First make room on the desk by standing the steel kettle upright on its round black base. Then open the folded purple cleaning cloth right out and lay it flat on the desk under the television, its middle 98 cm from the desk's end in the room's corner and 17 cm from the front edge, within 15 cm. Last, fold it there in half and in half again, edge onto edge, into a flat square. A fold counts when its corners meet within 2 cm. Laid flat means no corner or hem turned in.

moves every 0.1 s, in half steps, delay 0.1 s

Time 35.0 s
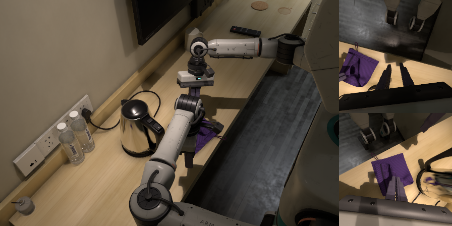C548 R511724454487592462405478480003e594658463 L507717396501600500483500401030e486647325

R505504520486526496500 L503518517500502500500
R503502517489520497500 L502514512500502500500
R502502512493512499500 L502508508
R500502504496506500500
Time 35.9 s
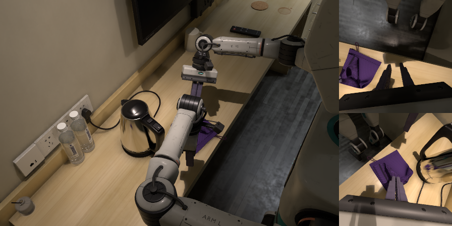C548 R512725459481587455402479501003e595660463 L508721400500600500482500402030e487648328

L499512531501504506500
L498520554504508511500
L497528575506510515500
L496534587507512517500
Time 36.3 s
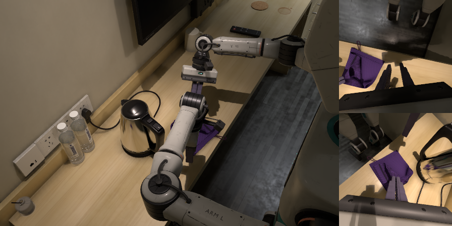C548 R512725459481587455402479501003e595660463 L507725411493600503476501403030e494649337

L497536589507514517500
L499540576508512514500
L500544557506510510500
L499542535
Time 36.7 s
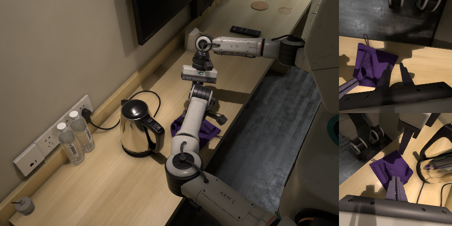C548 R512725459481587455402479501003e595660463 L507734427484598507468501405030e506653350

L500538516503504501500
L500526504
L498516501501500502494
hold
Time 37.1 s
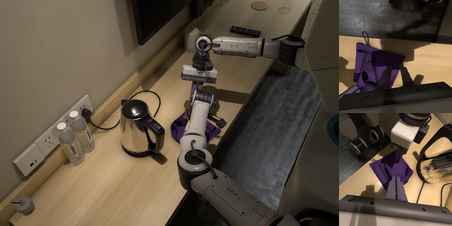C548 R512725459481587455402479501003e595660463 L507740429483598508466502406030e509656351

L500504500500498500490
L500504500500496500490
L500504500500496500490
L500504500500498500490
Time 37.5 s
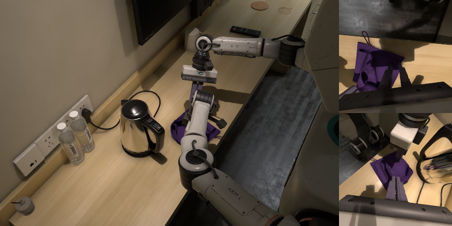C548 R512725459481587455402479501003e595660463 L507740430482598508468502405020e510656352

L500504500502498499490
L500504500502496499495
L502504499500496500494
hold
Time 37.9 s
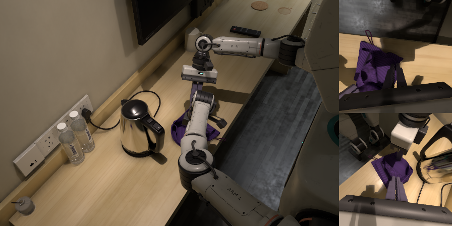C548 R512725459481587455402479501003e595660463 L507740430482598508470502405005e510656352

L500506500499498498500
L502506499499496498500
L502504499
L502506499500498500490
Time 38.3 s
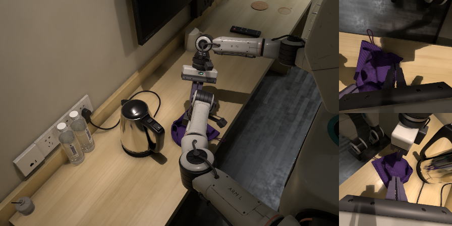C548 R512725459481587455402479501003e595660463 L507740430482598507472502404005e510656352

L502504499500498500500
L502500499
L502492499
L503480498
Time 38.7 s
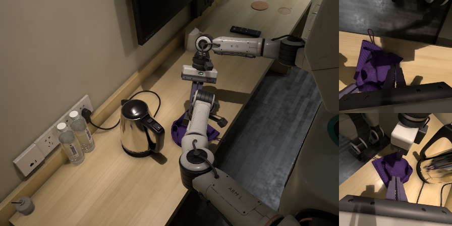C548 R512725459481587455402479501003e595660463 L507739430482598507472502404005e510656352

L503468498500502500500
L502464499500504500500
L501466497
L501474497499502498500
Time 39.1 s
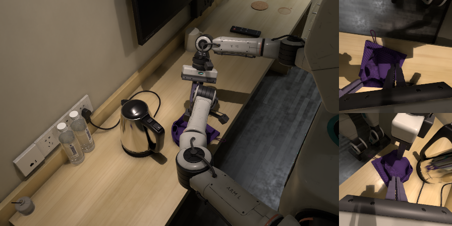C548 R512725459481587455402479501003e595660463 L507732429482598508470502404005e507652351

L502484499
L502492499
hold
hold
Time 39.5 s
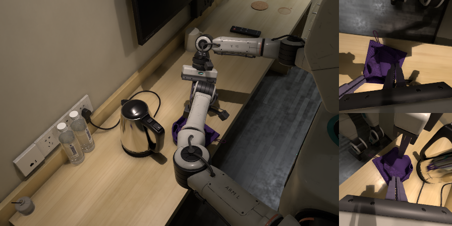C548 R512725459481587455402479501003e595660463 L508729429483598508470502405005e507651351

hold
L501502493498500497500
L500506484495498491500
L499512473494496485500
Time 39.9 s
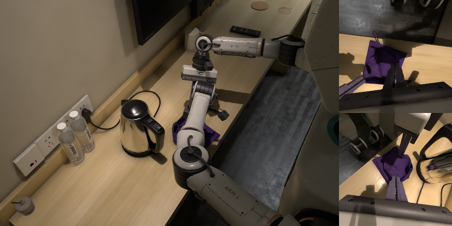C548 R512725459481587455402479501003e595660463 L508730426487599505471501404005e506651350

L499518470492496482500
L501524481494496485500
L502528495495498491500
L502526508
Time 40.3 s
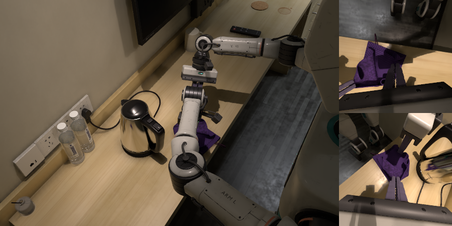C548 R512725459481587455402479501003e595660463 L508735423497600501473500404005e505655349

L500522516
L500514516
L499508510501500502524
L500504504
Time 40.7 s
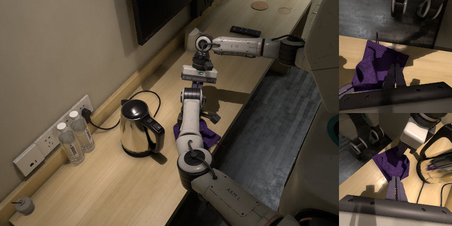C548 R512725459481587455402479501003e595660463 L508739426496600501473500404005e510656352

hold
hold
hold
hold
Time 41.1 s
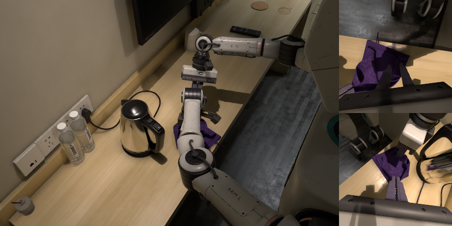C548 R512725459481587455402479501003e595660463 L508739426496600501473500404029e510656352

L500498500
L499490498
L499480498500498500500
L499468494501494497500
L499460489501488497500
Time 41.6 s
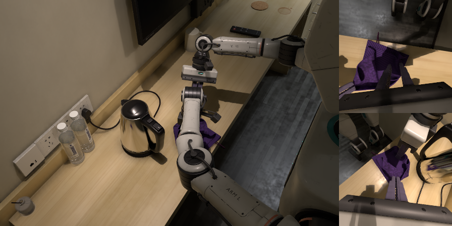C548 R512725459481587455402479501003e595660463 L508736426497600501474500404029e508654351

L498464485498480497500
L500472484497476495500
L502480487500480496500
L500488491499486498500
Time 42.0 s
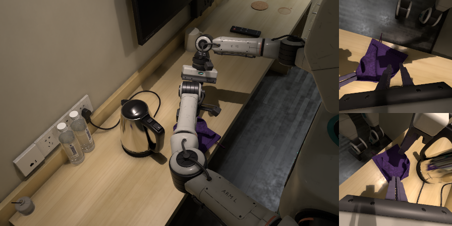C548 R512725459481587455402479501003e595660463 L508728423499600500488500401029e503651348

L500494496499492498500
hold
hold
hold
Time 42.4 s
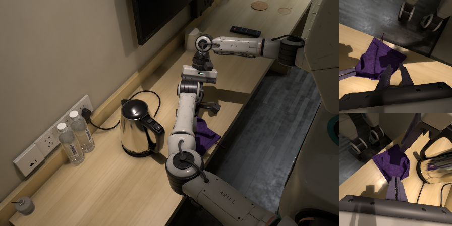C548 R512725459481587455402479501003e595660463 L508727422500600500494500400029e503651347

L500512496500498500500
L498526492
L495540491500496500500
L495546491500496500500
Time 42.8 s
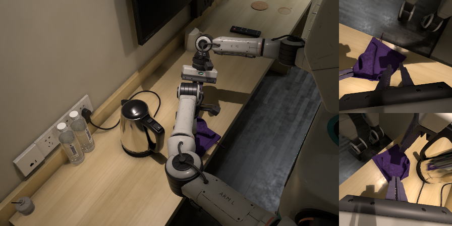C548 R512725459481587455402479501003e595660463 L508731421500600500495500400029e502654346

L499544494
L501536497500498500500
L500522500
L500512500500500500495
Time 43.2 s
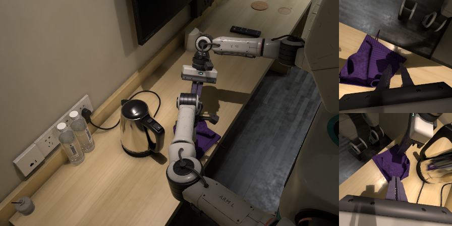C548 R512725459481587455402479501003e595660463 L507740420500600500497500400029e504658346

hold
L500502500500498500490
hold
L499504498500496500491
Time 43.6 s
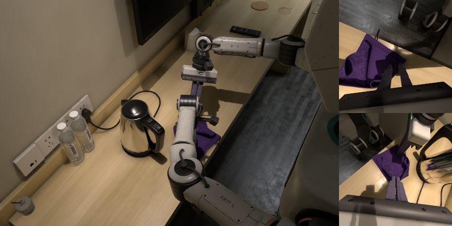C548 R512725459481587455402479501003e595660463 L507740420501600500498500400019e504658346

hold
L499502498500498500497
L499502498500498500500
L497504499498496501500
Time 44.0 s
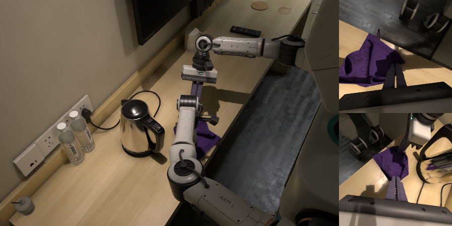C548 R512725459481587455402479501003e595660463 L507740420501600500500500400006e503658346

hold
L500502500500498500500
L499502498500496500500
hold
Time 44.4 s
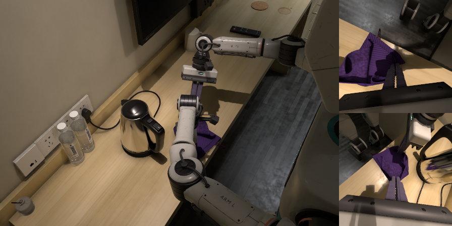C548 R512725459481587455402479501003e595660463 L507740420500600500502500400006e504658346

L499504498500498500500
L499502498500498500500
L499496498
L500490500
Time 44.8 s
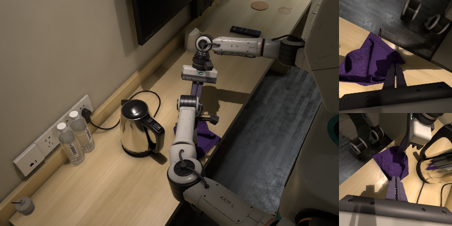C548 R512725459481587455402479501003e595660463 L507740420500600500504500400005e503658346

L500478500500502500495
L502468499
L502464499500502500500e493488499
L502464499498504501500e496492498
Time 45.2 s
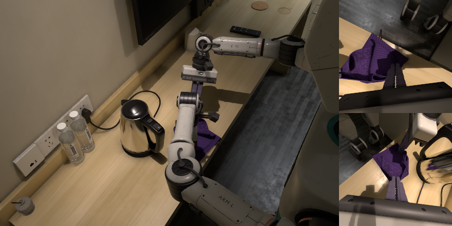C548 R512725459481587455402479501003e595660463 L507734419500600500502500400004e502655345

L499474498e496490498
L499484498500502500500
L500492500
hold
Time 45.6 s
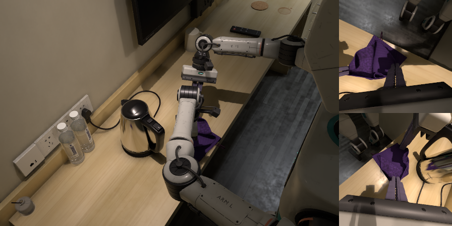C548 R512725459481587455402479501003e595660463 L507730419500600500500500400004e501653345

hold
hold
R509492504499506498500 L504492502502496499500
R521484509501512497500 L508480507505490497500
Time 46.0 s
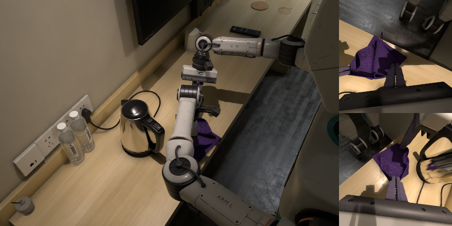C548 R513724459481587455402480503003e596659464 L508729420500600501502501400004e501653345

R537470516500518496500 L514464513508484493500
R551458522497524495500 L519450517511478491500
R561450527496530493500 L523440521515474489500
R567448529496532493500 L526434522515472489500
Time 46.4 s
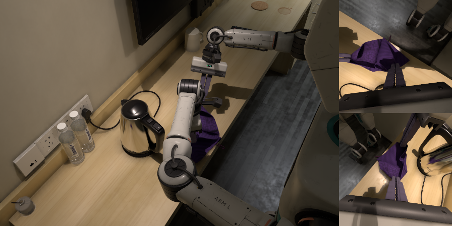C548 R523716464476588459404484521003e611656468 L512718423505599510518509402004e498650342

R568444531496532493500 L527434524516470488500
R568444531496532493500 L527434524516470488500
R564442532500526496500 L530434524515472487500
R564438535503520498500 L533434525515472487500
